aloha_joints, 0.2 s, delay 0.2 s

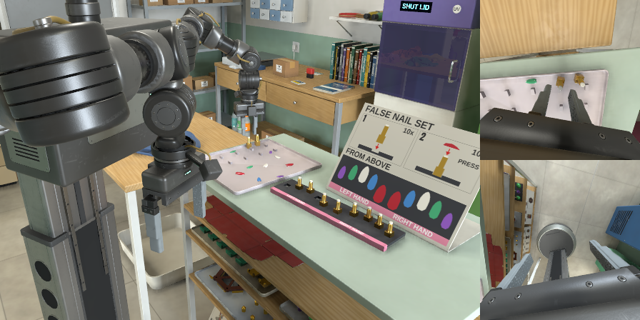R joints 104 21 -90 138 -84 12 -152, 362 -135 1097, 0 0 -100, 0 -100 0, 110. L joints 80 122 -115 85 -57 8 10, 16 759 924, 0 0 -100, 70 72 0, 34. Torso joints 827. Base. Camera 754 -617 1489, -45 80 -40, 87 49 -1
[1.393, 2.129, -2.007, 1.479, -0.991, 0.145, 0.170, 0.31, 1.809, 0.358, -1.564, 2.409, -1.463, 0.216, -2.650, 1.00, 0.827, 0.000, 0.000, 0.000]

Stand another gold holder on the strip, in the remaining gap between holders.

[1.395, 2.125, -2.017, 1.466, -0.985, 0.153, 0.158, 0.31, 1.810, 0.358, -1.564, 2.409, -1.463, 0.217, -2.649, 1.00, 0.827, 0.000, 0.000, 0.000]
